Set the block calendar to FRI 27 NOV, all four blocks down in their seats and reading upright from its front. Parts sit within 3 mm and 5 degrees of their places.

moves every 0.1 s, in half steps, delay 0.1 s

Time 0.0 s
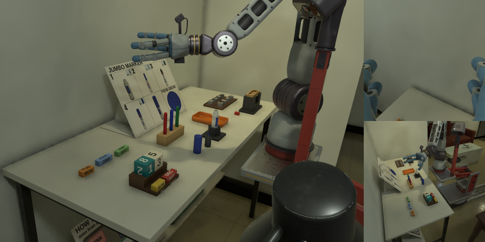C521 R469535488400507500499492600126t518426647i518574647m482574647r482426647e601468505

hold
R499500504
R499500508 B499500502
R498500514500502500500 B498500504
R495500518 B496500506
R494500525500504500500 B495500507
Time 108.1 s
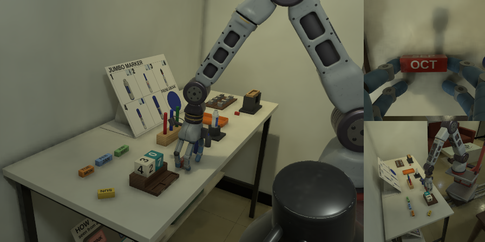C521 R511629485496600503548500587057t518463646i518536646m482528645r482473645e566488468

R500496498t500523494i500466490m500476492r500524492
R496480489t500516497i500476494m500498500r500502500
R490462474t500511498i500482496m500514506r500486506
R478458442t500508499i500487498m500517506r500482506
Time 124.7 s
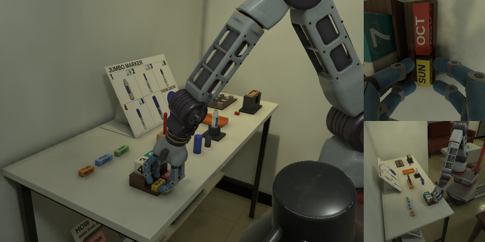C521 R490623445474596515583530453025t519479647i518520646m482520646r482479647e564488443

R511500494
R509508495
R505510497
R502510498
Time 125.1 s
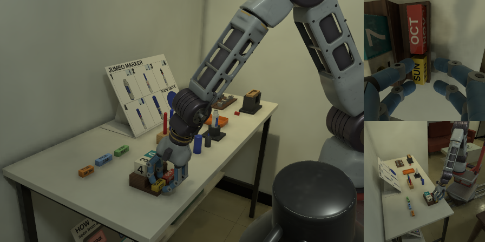C521 R492623444474595515583530453025t519479647i518521646m482521646r482479647e565488442

R500508498
hold
R502504500
R502500500
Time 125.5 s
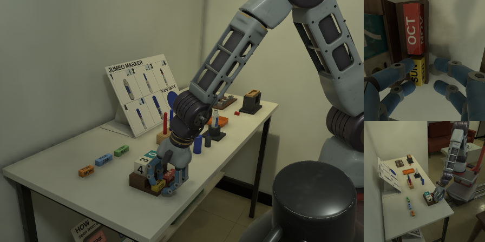C521 R492624444474595515583530453025t519479647i518521646m482521646r482478646e564488442

R502494500
R502484498
R505472497
R495456503502500500500
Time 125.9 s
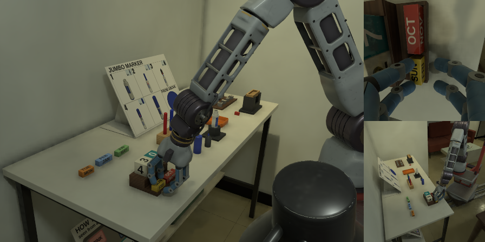C521 R493622443474595515583530453026t519479647i518521646m482521646r482479646e567486442

R477436517503500505500
R459424528503500507500
R448422535503500508500
R448434535503500507500
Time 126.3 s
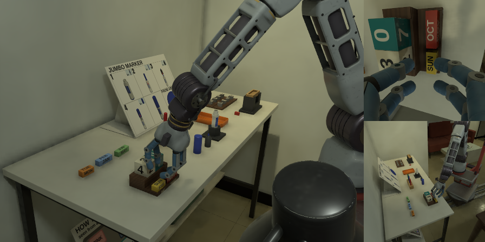C521 R488610446472594516582533454026t519479647i518521646m482521646r482479646e572483444

R457448528503500507500
R471468516503500505500
R489486508
hold
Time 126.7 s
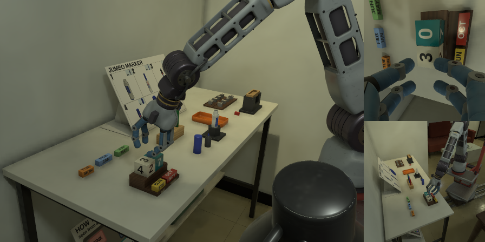C521 R479599452468593518581537454026t519479647i518521646m482521646r482479646e574482447

hold
hold
R518506488495508503500t500496500i500504500m500503500r500497500
R538512477493516509500t500493500i500507500m500507500r500493500
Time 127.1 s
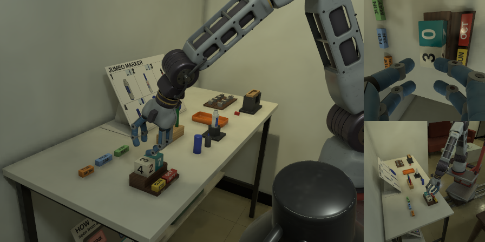C521 R479599452467593518581538454026t519479647i518521646m482521646r482479646e574482447

R558518466488522514500t500490500i500510500m500510500r500490500
R569524460485526518500t500489500i500511500m500511500r500489500
R569522460486528516500t500489500i500512500m500512500r500488500
R560520462486526514500t500489500i500512500m500512500r500488500
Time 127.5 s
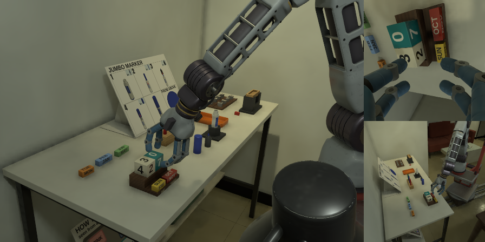C521 R492603445460590516567541438049t519467647i518532647m482532646r482468647e581478445

R546516472488520510500t500489500i500512500m500512500r500488500
R533510481493514507500t500490500i500511500m500511500r500489500
R518506490495506503500i500507500
R505504497498502502500
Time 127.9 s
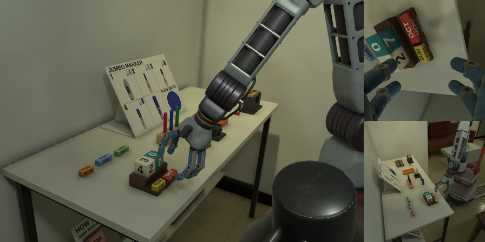C521 R500606439456588516555541427077t519453647i518547647m482547647r482453647e586476442

hold
hold
hold
hold
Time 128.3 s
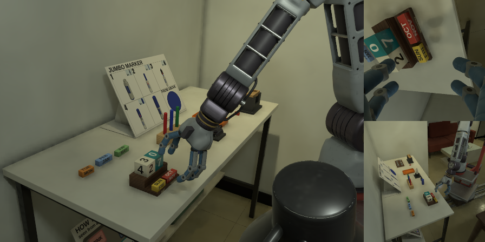C521 R500606439455588516555541427079t519452647i518548647m482548646r482452647e586476442

hold
hold
hold
hold
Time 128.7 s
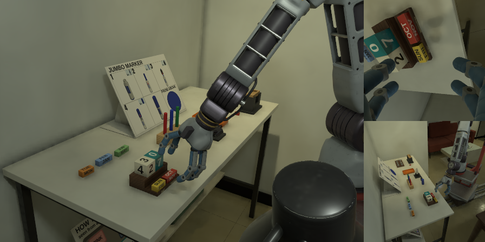C521 R500606439455588516555541427079t519452647i518548647m482548646r482452647e586476442

hold
hold
hold
hold
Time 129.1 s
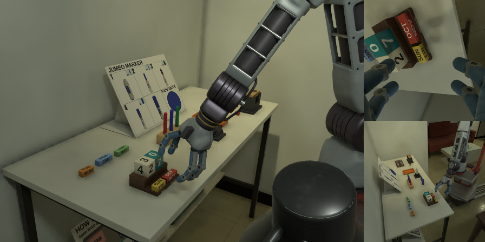C521 R500606439455588516555541427079t519452647i518548647m482548646r482452647e586476442

done
